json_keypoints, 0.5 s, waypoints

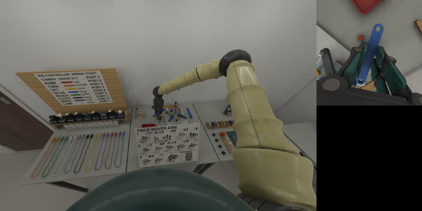R 770 -66 106, 0 0 -100, 84 55 0, 20. Base. Head -5 45. Camera 132 -7 833, 70 -6 -71, -9 -100 0
{"arm": {"points": [769.8, -65.9, 225.9, 753.3, -77.0, 105.9, 786.5, -55.2, 105.9]}, "base": [0.0, 0.0, 0.000], "head": [-0.089, 0.785]}

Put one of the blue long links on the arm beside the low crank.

{"arm": {"points": [730.5, -117.6, 234.2, 720.2, -117.4, 114.2, 740.6, -118.0, 114.2]}}
